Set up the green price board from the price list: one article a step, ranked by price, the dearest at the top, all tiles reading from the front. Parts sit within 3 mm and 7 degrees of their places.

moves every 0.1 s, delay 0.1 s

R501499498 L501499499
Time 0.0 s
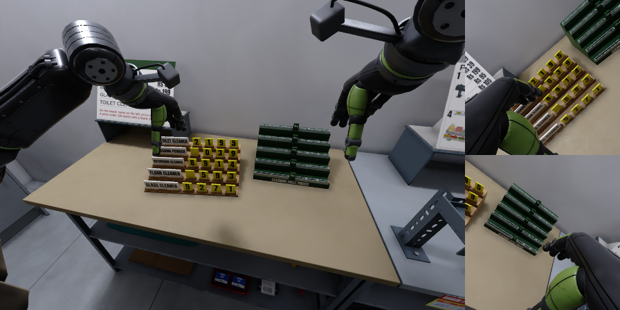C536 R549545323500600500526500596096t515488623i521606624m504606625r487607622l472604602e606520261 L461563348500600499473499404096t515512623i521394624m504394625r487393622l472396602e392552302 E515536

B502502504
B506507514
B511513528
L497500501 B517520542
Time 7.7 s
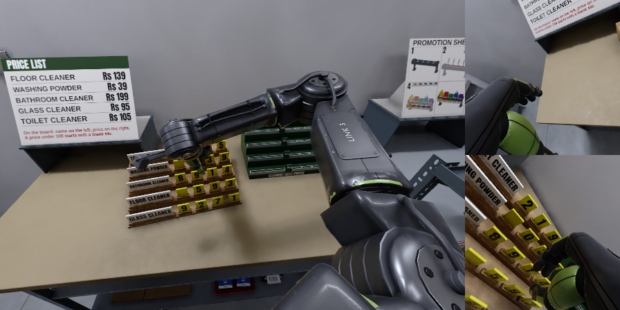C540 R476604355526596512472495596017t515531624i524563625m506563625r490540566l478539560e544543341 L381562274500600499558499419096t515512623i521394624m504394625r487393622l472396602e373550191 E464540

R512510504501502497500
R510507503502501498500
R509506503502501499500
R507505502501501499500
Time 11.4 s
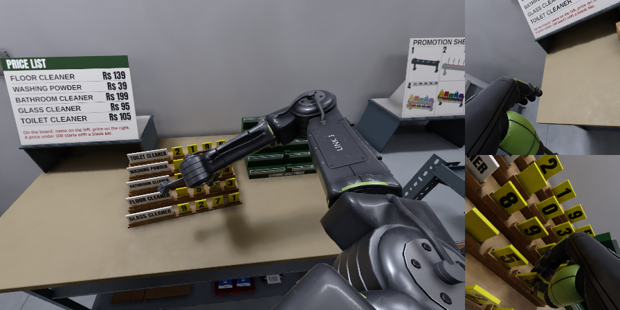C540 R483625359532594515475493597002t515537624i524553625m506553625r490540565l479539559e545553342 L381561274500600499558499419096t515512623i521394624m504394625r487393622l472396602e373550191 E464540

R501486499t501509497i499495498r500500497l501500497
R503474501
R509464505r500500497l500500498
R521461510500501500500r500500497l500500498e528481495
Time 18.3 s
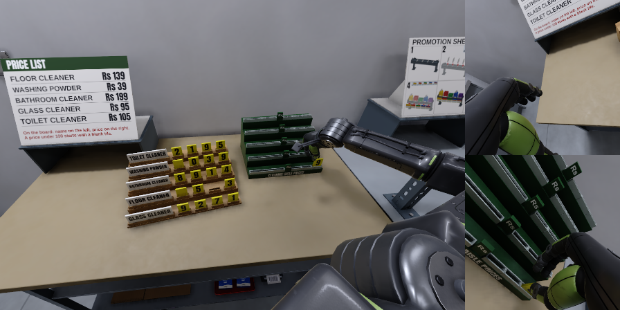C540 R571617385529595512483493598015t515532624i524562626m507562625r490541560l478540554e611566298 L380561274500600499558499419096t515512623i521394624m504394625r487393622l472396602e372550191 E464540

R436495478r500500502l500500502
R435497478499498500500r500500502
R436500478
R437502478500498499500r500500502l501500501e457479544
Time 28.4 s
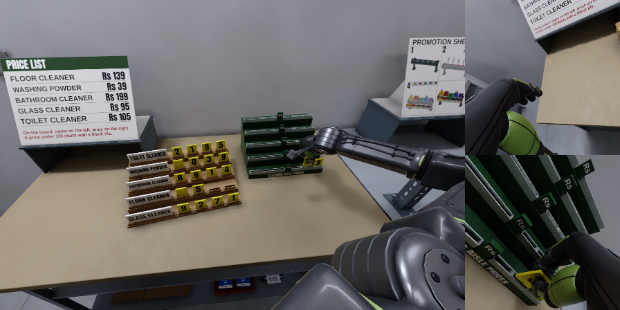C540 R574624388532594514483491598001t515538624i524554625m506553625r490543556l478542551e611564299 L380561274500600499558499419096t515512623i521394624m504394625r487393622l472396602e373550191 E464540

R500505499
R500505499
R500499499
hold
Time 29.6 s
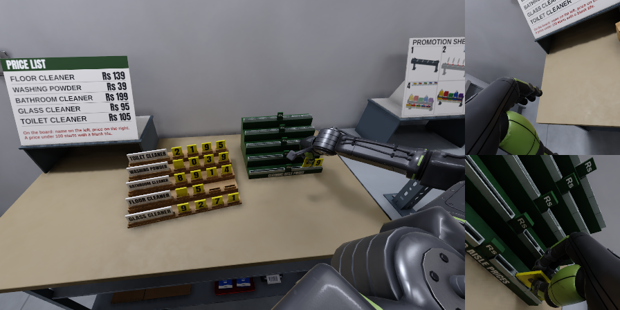C540 R574625388532594514483491598001t515537624i524553625m507553625r490543556l478542551e611564300 L380561274500600499558499419096t515512623i521394624m504394625r487393622l472396602e373550191 E464540

R499491499501500497500
R500493499501500497500
R499496499501500497500
hold
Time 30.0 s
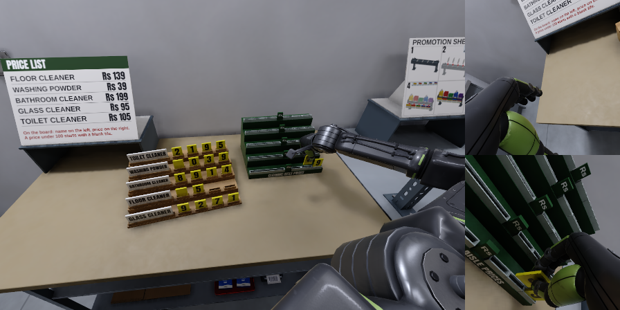C540 R574622388535592515483490598001t515537624i524553625m507553625r490543556l478542551e611564300 L380561274500600499558499419096t515512623i521394624m504394625r487393622l472396602e373550191 E464540

hold
hold
R501500500
R501501500498500500500
R500503500497501500500
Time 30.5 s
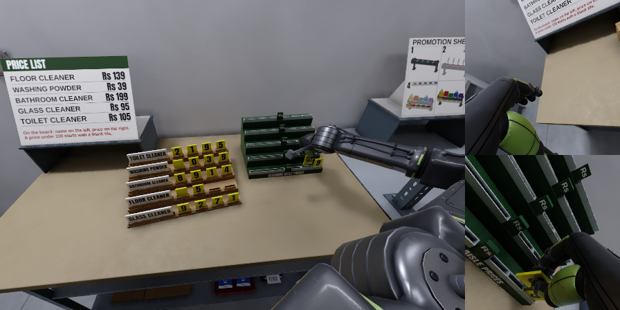C540 R574622388536592516483490598001t515537624i524553625m507553625r490543556l478542551e610564300 L380561274500600499558499419096t515512623i521394624m504394625r487393622l472396602e373550191 E464540

R500504500
R500504500
R500504499
R500504499
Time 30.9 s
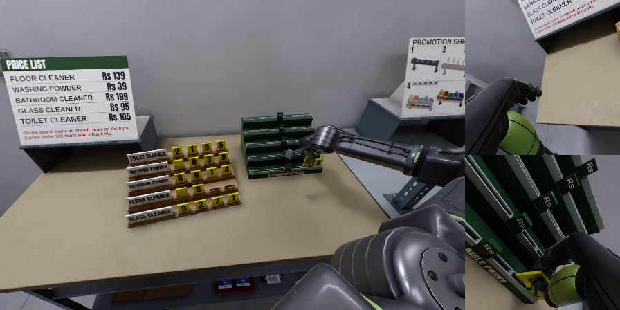C540 R574624389536592513484493598001t515537624i524553625m507553625r490543556l478542551e610563302 L380561274500600499558499419096t515512623i521394624m504394625r487393622l472396602e373550191 E464540

R500504499
R499504499
R500505499
R500505499
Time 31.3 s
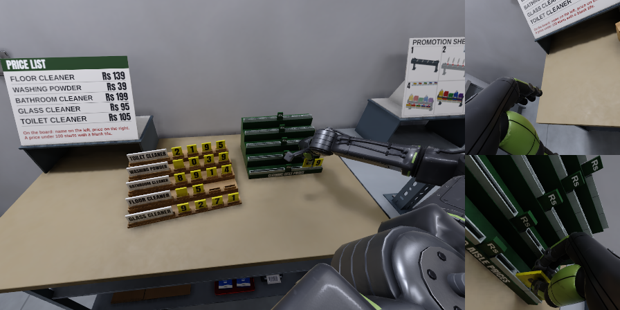C540 R574626389536592513484493598001t515537624i524553625m507553625r490543556l478542551e609563302 L380561274500600499558499419096t515512623i521394624m504394625r487393622l472396602e373550191 E464540

R500504499
hold
hold
hold
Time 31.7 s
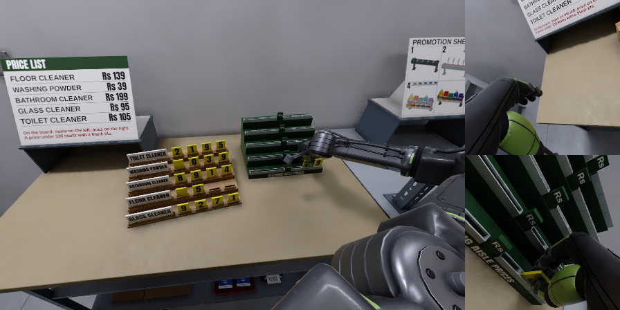C540 R574628389536592513484493598001t515537624i524553625m507553625r490543556l478542551e609563303 L380561274500600499558499419096t515512623i521394624m504394625r487393622l472396602e373550191 E464540

R500498498t501505499i499497499m500498499
Rt500501500i500499500m500499500
Rt500498500i500502500m500502500
R500495498t500496500i500504500m500504500
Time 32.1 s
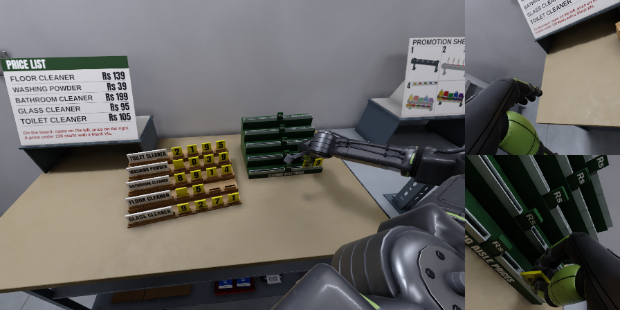C540 R574628388536592513484493598001t515537624i524554625m507554625r490543556l478542551e609563303 L380561274500600499558499419096t515512623i521394624m504394625r487393622l472396602e373550191 E464540

R499486498t500496500i500505500m500505500
R494478498t500497500i500505500m500505500
R476478493t500499500m500504500r500499502l500500503
R456482488t500498500i500504500m500504500r500498506l501498505
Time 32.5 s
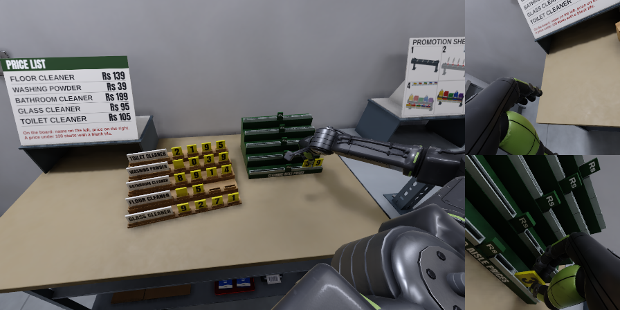C540 R573623388536592513484493598011t515533624i524559625m507559625r490543556l478542551e610563302 L380561274500600499558499419096t515512623i521394624m504394625r487393622l472396602e373550191 E464540

R439485484500499500500r500498504l501497506
R431488481r500498506l500499503
R428490479r500499505l500500502
R428492478500499501500l500500502e456480544 Le500501500
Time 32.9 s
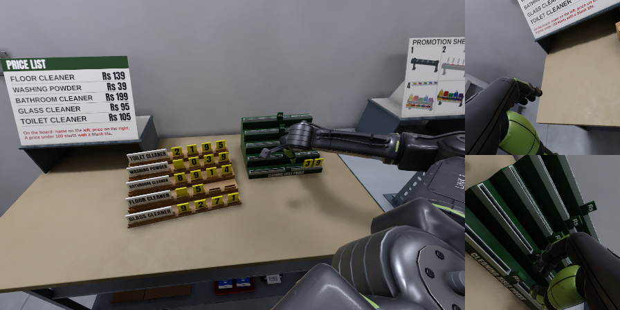C540 R550617382536592513483492598016t515531624i524562625m507562625r490541561l478540556e602559313 L380561274500600499558499419096t515512623i521394624m504394625r487393622l472396602e373550191 E464540

R428494477e449478543
R431495477499499501500r500500501e441481539
R431498475499498501500r500500501l501500501e437486534
R432498476499498501500e433490528
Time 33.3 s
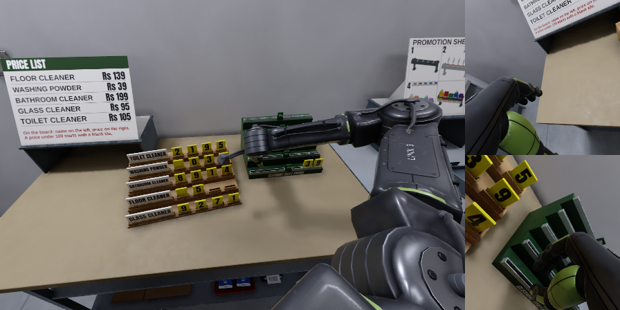C540 R519615373535593514482492598017t515531624i524563625m507563625r490540565l478540558e581550331 L381561274500600499558499419096t515512623i521394624m504394625r487393622l472396602e373550191 E464540

R431500475499498501500e429492522
R431501475499497501500l500499501
R434501476500497501500
R438501477500498502500
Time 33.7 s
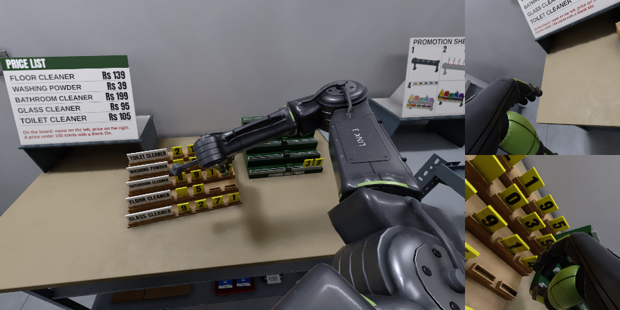C540 R490615363534593514478493597017t515531624i524563625m507563625r490540566l479539559e552547341 L381561274500600499558499419096t515512623i521394624m504394625r487393622l472396602e373550191 E464540

R447501481500498502500e445501498
R454501484
R463501487500498501500
R472502489
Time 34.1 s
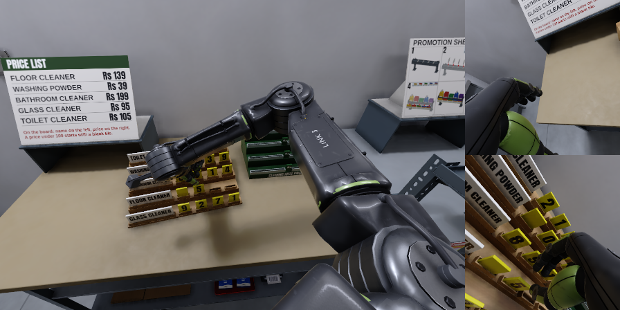C540 R469616355532594515476493597017t515531624i524563625m507563625r490540566l479539560e528548341 L381561274500600499558499419096t515512623i521394624m504394625r487393622l472396602e373550191 E464540

R481502494
R489502496
R496501498
hold
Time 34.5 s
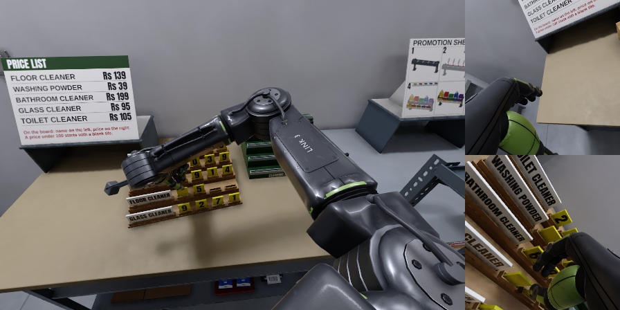C540 R457617351532594515475493597017t515531624i524563625m507563625r490540566l479539560e519550339 L381561274500600499558499419096t515512623i521394624m504394625r487393622l472396602e374550191 E464540

hold
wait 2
R502499501
R503500501
hold
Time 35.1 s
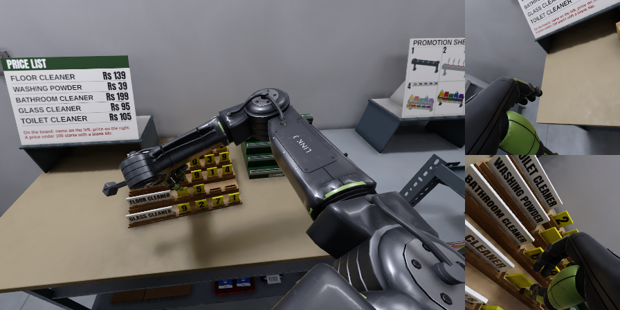C540 R456617351531594515475493597017t515531624i524563625m507563625r490540566l479539560e519550339 L381561274500600499558499419096t515512623i521394624m504394625r487393622l472396602e373550191 E464540

R502499500
hold
hold
R501505500
R501511500499500500500
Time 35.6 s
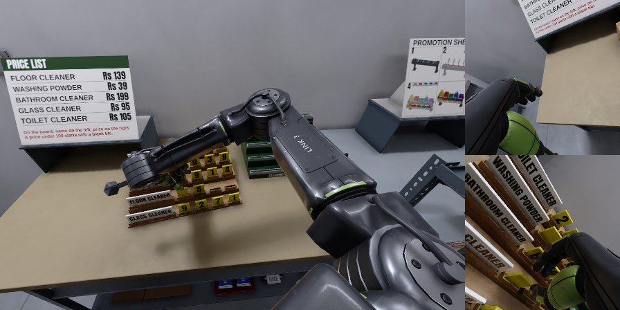C540 R457618351531594515475493597017t515531624i524563625m507563625r490540566l479539560e519550339 L381561274500600499558499419096t515512623i521394624m504394625r487393622l472396602e373550191 E464540

R501514500
R501514500
R501511500
R501507500t500505500i499495500m499495500
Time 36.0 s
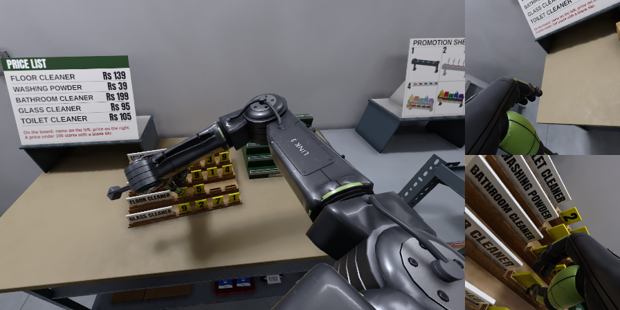C540 R457623352532594514475494597017t515531624i524563625m507563625r490540566l479539560e518554339 L381561274500600499558499419096t515512623i521394624m504394625r487393622l472396602e373550191 E464540

R501503499
Rt500505500i500494500m500494500e498498499
Rt500505500i500494500m500494500 Le500499500
Rt500505500i500494500m500495500
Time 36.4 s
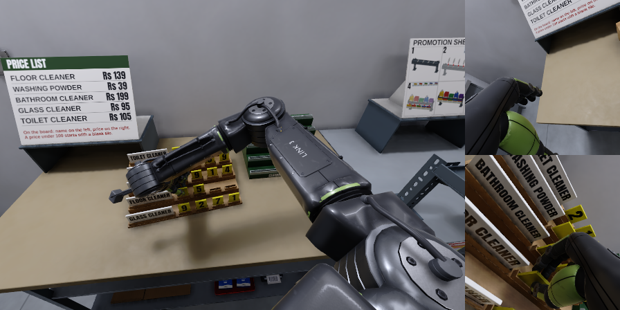C540 R456625352531594514475494597009t515535624i523558626m506558626r490540566l479539560e518555339 L381561274500600499558499419096t515512623i521394624m504394625r487393622l472396602e373551191 E464540

Rt500505500i500494500m500494500
Rt500503499i500498499m500498499
R502499500t501508497i499497498m500497498r500500498l500501498
R502498500t502512495i498496497m499496496r500500497l501500497
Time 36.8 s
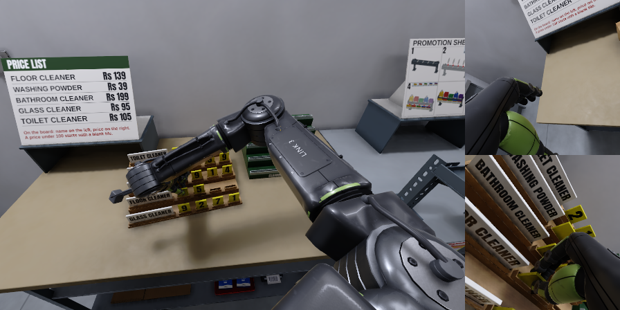C540 R456626352531594514475494597002t515537625i524553626m506554627r490540566l479539560e517554339 L381562274500600499558499419096t515512623i521394624m504394625r487393622l472396602e373550191 E464540

R501488500l501501497
R502477500i499494498m499494497r500500497l501501497
R509465503t501510497m500494498r500500497
R518459508l500500498
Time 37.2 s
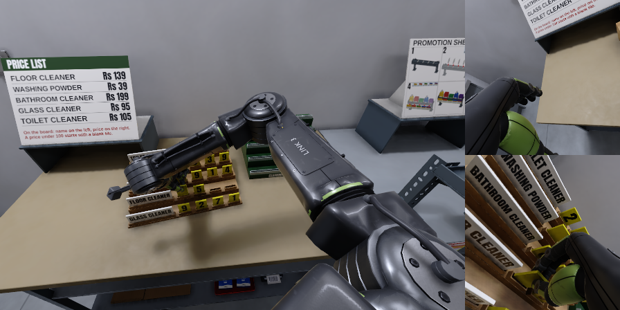C540 R457621352531594514475494597001t515539624i524554625m506554625r490540563l479540556e519552339 L381562274501600499558499419096t515512623i521394624m504394625r487393622l472396602e374550191 E464540

R534460515r500500497l500500498
R549467521500501500500e551480504
R559476525r500501497l500501498
R563485526501501500500
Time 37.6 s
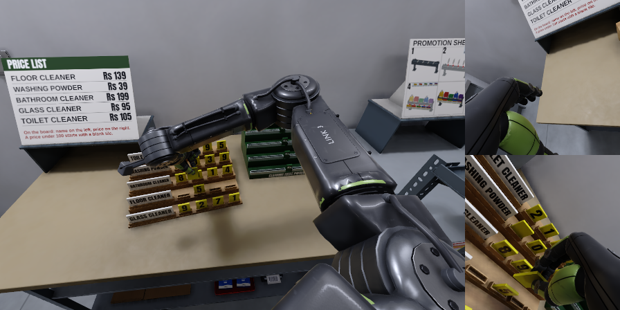C540 R470605358531594514475493597001t515538624i524553625m506554626r490540560l479540554e535543341 L381562274501600500558499419096t515512623i521394624m504394625r487393622l472396602e374550191 E464540

R565493525501502500500
R565497524r500501498l500501498e565507488
R565500524501502500500e564509482
R565503523502502500500e561513477
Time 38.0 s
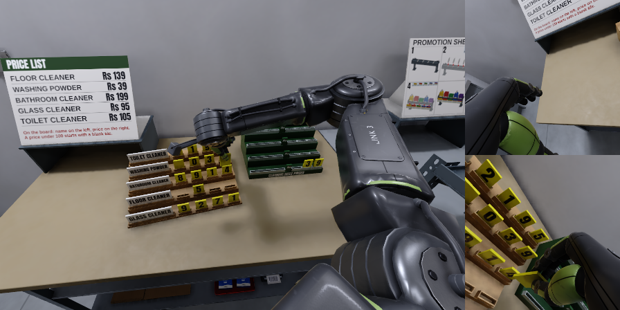C540 R493601367531594515477492597001t515538624i524553625m506554626r490541558l478541552e563544338 L381561274500600500558499419096t515512623i521394624m504394625r487393622l472396602e373550191 E464540

R566506521502502500500r499501499e559517472
R565507519501502500500
R566509517502503500500
R566511516502503500500
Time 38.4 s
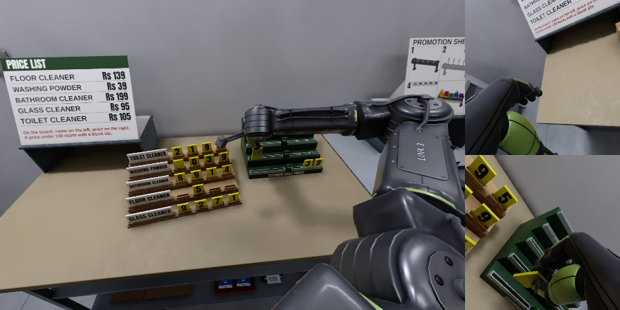C540 R524604378531594515480491598001t515538624i524553625m506554626r490542556l478542551e588550326 L381561274500600500558499419096t515512623i521394624m504394625r487393622l472396602e373550191 E464540

R562511513502503500500
R556512511503503500500
R547514508503503500500
R539516505502503500500
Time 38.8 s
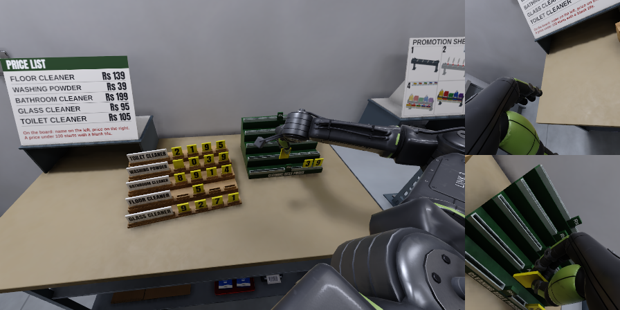C540 R550609384531593517484488598001t515538624i524553625m506554626r490542556l478542551e604559311 L380561274500600499558499419096t515512623i521394624m504394625r487393622l472396602e373550191 E464540

R528517503
R518518502
R508515501
R503511500
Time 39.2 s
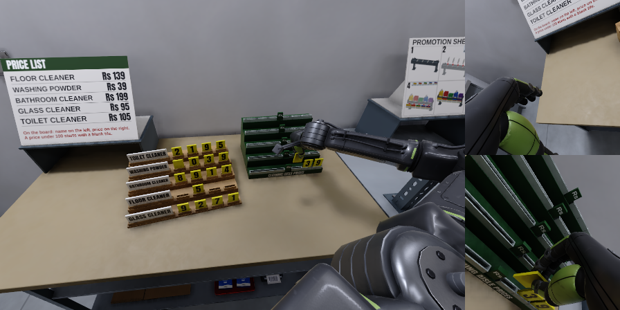C540 R563617386532593517487486598001t515538624i524553625m506554626r490542556l478542551e608562304 L380561274500600499558499419096t515512623i521394624m504394625r487393622l472396602e373550191 E464540

R500505499
hold
hold
hold
hold
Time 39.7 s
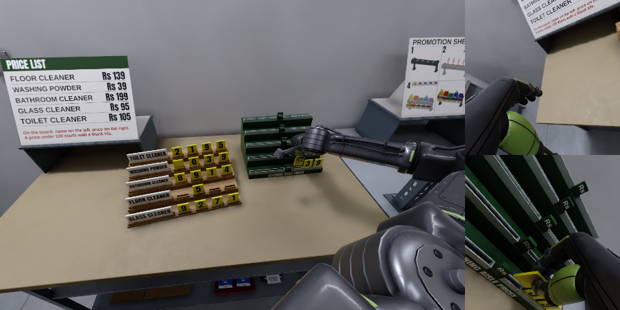C540 R564620387532593518487486598001t515538624i524553625m506554626r490542556l478542551e608562304 L380561274500600499558499419096t515512623i521394624m504394625r487393622l472396602e373550191 E464540

R499498499
R498498499
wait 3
R500500498
R500501499500500499500
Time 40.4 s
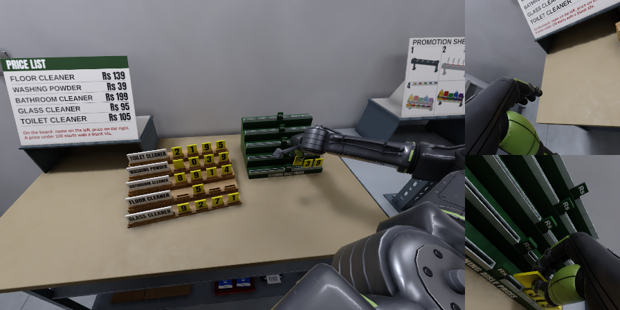C540 R564620387532593518487486598001t515538624i524553625m506554626r490542556l478542551e608561304 L380561274500600499558499419096t515512623i521394624m504394625r487393622l472396602e373550191 E464540

R499503499499500498500t502511496r500501500
R499504499
R500505499
R500505499
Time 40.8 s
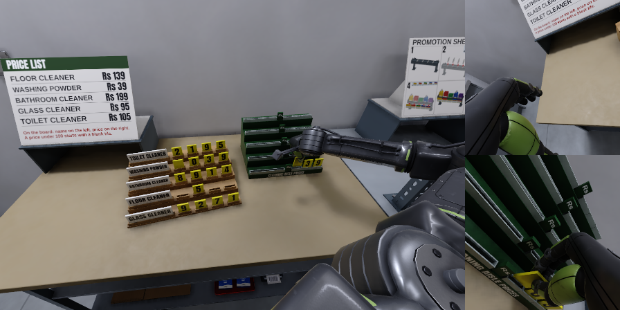C540 R563622386533593517487487598001t515538624i524553625m506554626r490543556l478542551e608561305 L380561274500600499558499419096t515512623i521394624m504394625r487393622l472396602e373550191 E464540

R500504499
R500504499
R500504499
R500505499
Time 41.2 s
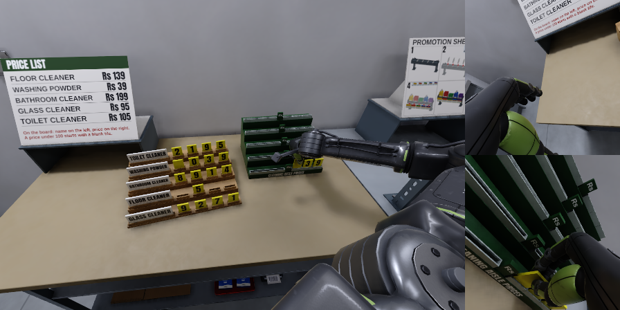C540 R563624387533593517487487598001t515538624i524553625m506554626r490543556l478542551e607561306 L380561274500600499558499419096t515512623i521394624m504394625r487393622l472396602e373550191 E464540

R500505499
R500504499
hold
hold
